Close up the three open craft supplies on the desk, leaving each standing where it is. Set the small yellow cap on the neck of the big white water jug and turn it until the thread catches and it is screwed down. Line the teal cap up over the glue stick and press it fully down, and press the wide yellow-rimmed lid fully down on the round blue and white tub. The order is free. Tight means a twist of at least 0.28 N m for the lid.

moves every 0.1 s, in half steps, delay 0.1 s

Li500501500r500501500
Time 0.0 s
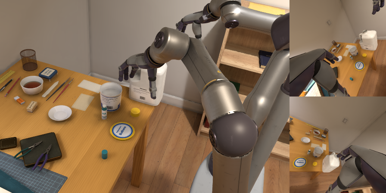C539 R556647520500600500436500577106t516488636i528615637m506616638r482616634 L511654456500600500565501424106t517512636i528385637m506384638r482384634

L494518501500498500500t500498501m500501500r500503500
L483544504502494501500t500489503i500506502m500504501r501506500
L474570507504490505500t500495501i499507501m500505500
L466588509504488505500t500496500m500505500r500505500
L462598512504486505500t500499499m500508499r500505500
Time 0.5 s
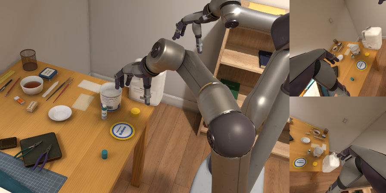C539 R556647520500600500436500577106t516488636i528615637m505616638r482616634 L506665457498600502569503428098t517505638i528392639m505389638r483390634

L462600512506486506500t500497499i500503499m500505499r500505500
L463602510506486506500t500492500i499508500m500508500r500505500
L463602510506486506500t500495500i500504500m500506500r500505500
L464602513506486506500t500491500i499507500m500510500r501510500
L464604513506486506500t500495500i500504500m500506500r500505500
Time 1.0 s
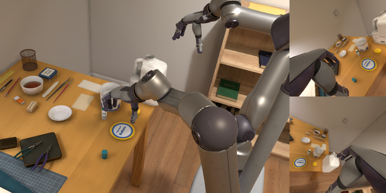C539 R556647520500600500436500577106t516488636i528615637m506616638r482616634 L496692460492600505578509438083t517498637i527399638m505399638r484398634

L464602513506486506500t500491500i499509500m500509500r501508500
L463602510506486506500t500495500i499510500m500505500
L465602511504486505500t500491500i499510500m500509500r501510500
L466602512505488503500t500496500i500504500m500505500r500505500
L470602514505492503500t500496500i500505500m500505500r500505500
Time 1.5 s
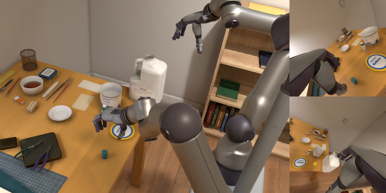C539 R556647520500600500436500577106t516488636i528615637m506616638r482616634 L486720464487599507584515448059t517487637i526412638m505411638r485410634

L477602514t500497500m500504500r500504500
L485588512502498501500t500496500
L489570510t499500500m500500501
L493548507t500495499i500504499m500502499r500501500
L497530505t500498500i500501500m500501500
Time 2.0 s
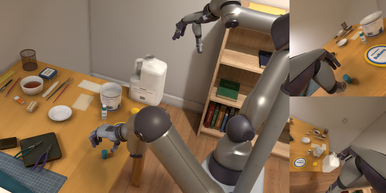C539 R556647520500600500436500577106t516488636i528615637m505616638r482616634 L481743467485599509586517451052t516483637i525416638m505415638r485415634

L497516501t500496500i500502500m500502500
L500506500t500500501i500498500m500499500
L500502500m500499500
Lt500501500
hold
hold
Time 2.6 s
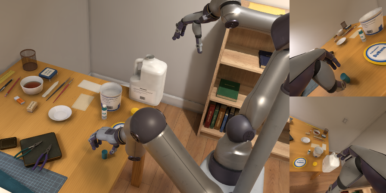C539 R556647520500600500436500577106t516488636i528615637m506616638r482616634 L480746467485599509586517451049t516481637i525416638m505416638r485415634

L500502500t500499500r500501500
L499516502t500497500i500501500r500503500
L499530502499500502500t501492499i500504500m500502500r500504500
L499534502t500497500m500504500
L500530500t500492499i500504500m500503500r500503500
L500524500t499501500i500501500
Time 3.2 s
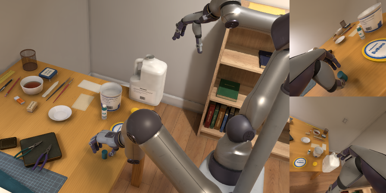C539 R556647520500600500436500577106t516488636i528615637m505616638r482616634 L480752468485598508586518451040t517476637i525420638m506419638r486419634

L500516500t500497500i500502500m500501500r500504500
L500512500t501488497i499508498m500505499r500505500
L500508500t500497500i500504500m500504500
L500506500t500495501i499508501m500509501r500505500
L500502500t499502502i499508501m500511501r500505500
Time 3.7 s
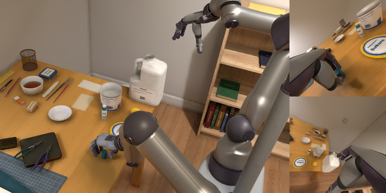C539 R556647520500600500436500577106t516488636i528615637m505616638r482616634 L480756468484598508586518451027t517468636i525426637m505423637r486425634

Lt500499501i500504500m500505500r500505500
Li500502500m500502500r501506500
L500500500t501488496i500506498m500502498r501507500
Lt501485495i499508497m500503498
L500496500500498500500t501488497i499507498
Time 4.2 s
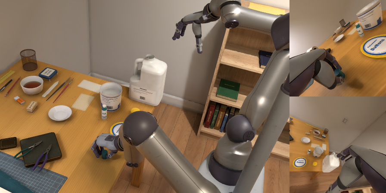C539 R556647520500600500436500577106t516488636i528615637m505616638r482616634 L480756468484598508586518451018t517466636i524431638m506431637r487434634

L500476500t501488497i499509498m500503499
L501452503500498500500t502484495i499512496m500505498
L499432513500496500500t502483494
L495424530500492500500t503483495i499513496m500506498r500501500
L492438558500490500500t503484495i499512496
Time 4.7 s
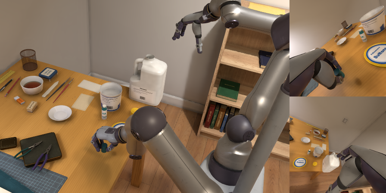C539 R556647520500600500436500577106t516488636i528615637m505616638r482616634 L480745469484598508587518454017t516465636i524431638m506431637r487436634

L489464585500490500500
L489480600498490499500
L488484601500488500500t503482494i499513496
L487484603500488500500t503480494i499514496m500506498
L488486601499488502500t503479493i499514495
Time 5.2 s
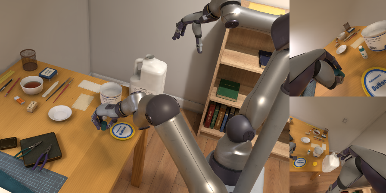C539 R556647520500600500436500577106t516488636i528615637m505616638r482616634 L477736493485599506592516463017t517465636i524432638m505432637r487437634

L489486604501488503500t503480493i499514495
L487486603501490503500t503482494
L487488589499490502500t502483495i499513496
L489490574499492502500t502484495i499512496
L491494563502492501500m500505498
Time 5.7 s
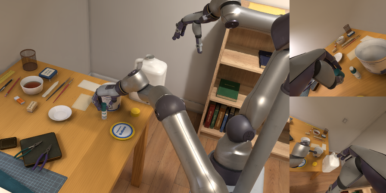C539 R556647520500600500436500577106t516488636i528615637m505616638r482616634 L474732518486599504595515472017t517465636i524432638m506432637r487437634

L491500551t502487496i499510497m500504499
L496508536501496503500t502486496i499511497
L497512517i499510497
L498512506t502487496
L497506501t502491497i499508497m500503498
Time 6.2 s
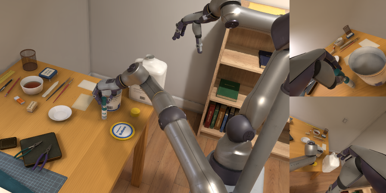C539 R556647520500600500436500577106t516488636i528615637m505616638r482616634 L473733528485599504596515476017t517465636i524432638m506432638r487437634

Lt502492498i499507498m500503499
hold
Lt502489497i499508498
Lt501488497m500503499
Lt501489497
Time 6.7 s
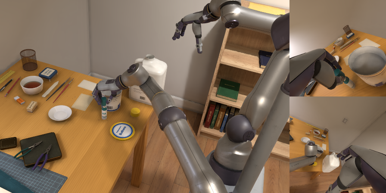C539 R556647520500600500436500577106t516488636i528615637m506616638r482616634 L473734528485599504596516476018t517466636i524432638m506432638r487437634

L500502500
L503508499500500496500
L504514498t501490498i499507498
L502518497
L501518498501500498500t501491498m500502499
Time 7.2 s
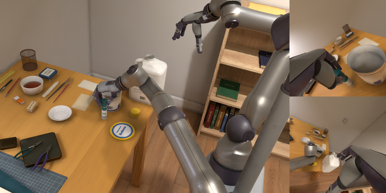C539 R556647520500600500436500577106t516488636i528615637m505616638r482616634 L474736528486599504596514476018t517466637i524432638m505432638r487437634

L500524500
L502528501
L503536499m500503499
L502526501t502492498
L503524499t502491498
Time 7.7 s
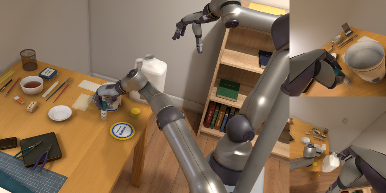C539 R556647520500600500436500577106t516488636i528615637m506616638r482616634 L474741528487599505596514476017t516465637i524432638m506431638r487437634

Lt502490497i499509497m500504499
Lt502488496m500505498
hold
L501512498t501493498i499506498m500503499
L501506498t500499500i500502500m500501500
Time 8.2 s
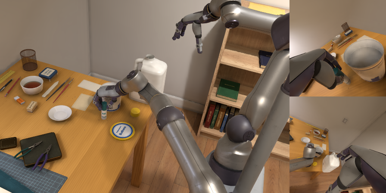C539 R556647520500600500436500577106t516488636i528615637m505616638r482616634 L474742528487599505596514476017t517465636i524431638m506431638r487437634

L500500500t500501500i500499500m500499500r500499500
L500498500t500502500i500499500m500498500r500498500
L502496501t500502500i500498500m500498500r500497500
Lt500502500i500498500m500497500r500497500
L500498500t500507501i501493500m500494500r499491500
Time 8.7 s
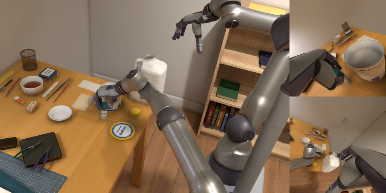C539 R556647520500600500436500577106t516488636i528615637m505616638r482616634 L474741528487599505596513476022t517467636i524429638m506429638r487434634

Lt500512501i501489500m500489500r499484500
Lt500512501i501489500m500489500
Lt500508500m500493500r499489500
Rt500499500i500501500
Rt500494498i501509496m500504498r500502499
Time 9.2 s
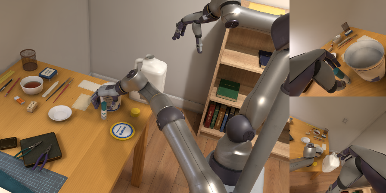C539 R556647520500600500436500577106t516488636i528615637m506616638r482616634 L474741528487599505596513476048t517481637i525416639m505416638r485416634

Rt500484492i502519489m500512493r499509495
Rt500477486i503524483m500520486r498519488
Rt501479484i502520482m500525480r497524481
Rt501487488i501511489m500517485
Rt499494493i501505493m500510491r499508492
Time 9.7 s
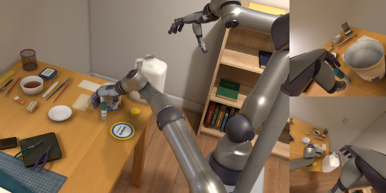C539 R556647520500600500436500577106t517463621i531641619m505640621r480638619 L474741528487599505596513476049t517481637i525416639m505416638r485415634

Rr499505495
Rt500499498
L500490500
L500466500
L500444493
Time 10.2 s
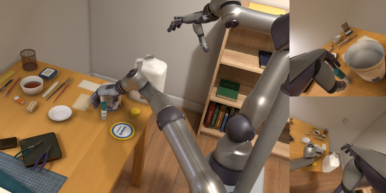C539 R556647520500600500436500577106t517459615i532644614m505646615r479645611 L474740528487599505596513476049t517481637i525416639m505416638r485415634

L500436474500502500500
R498502499i500499501m500499501r500499501 L500438455498504499500
R488520497500490500500 L498446435498506499500
R472542492500480500500m500498501 L499456415498506499500
R458564488500470500500t500502501r500498502 L501460401499506497500
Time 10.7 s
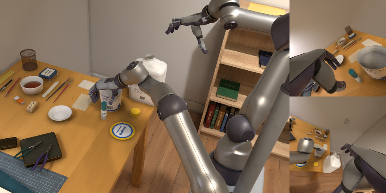C539 R554650519500600500432500573106t517459615i532643615m505645616r479645612 L474724516487599505595514473049t517481637i525416639m506416638r485415634

R447580486500462500500t499500500m500499501r500499501 L500462396498508496500
R441588484500458500500t500501500r500497503 L500462396498508496500
R441590484501458503500t500505504i500496503m500497502r500496504 L498462397498506496500
R441590484501456503500t500504503i500497503m500497503r500497503 L498460397498508496500
R441588484501458503500t500503503i500496504m500495505r500497503 L499462400498508496500
